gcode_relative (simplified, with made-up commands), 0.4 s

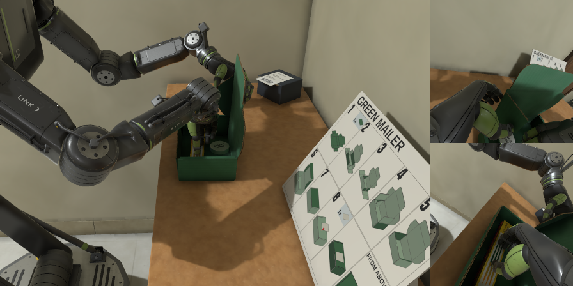R 498 -23 850, 0 0 -100, 9 100 0, 35, tips 15 21 124, 21 73 125, 4 69 125, -13 70 122, -27 72 109. L 606 83 945, -7 -84 -53, -100 6 3, 56, tips 15 -9 124, 21 -80 126, 4 -81 125, -12 -81 121, -27 -83 109. Base. Camera 440 -937 1422, 10 85 -52, 99 -10 2

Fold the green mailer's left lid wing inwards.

T1 G91 G1 X0.1 Y-0.2 Z0.2 A0.0 B0.0 C0.0 S36.7
T1 M100 (thumb) -0.5 2.3 0.1
T1 M100 (index) -0.9 -2.4 0.0
T1 M100 (middle) 0.0 0.9 -0.1
T2 G91 G1 X-2.1 Y-1.1 Z0.0 A0.0 B0.0 C0.0 S51.7
T2 M100 (thumb) -1.1 -1.7 -0.1
T2 M100 (index) 0.0 3.1 0.0
T2 M100 (middle) 0.0 2.4 0.0
T2 M100 (ring) 0.0 2.4 0.0
T2 M100 (little) 0.2 2.4 0.2
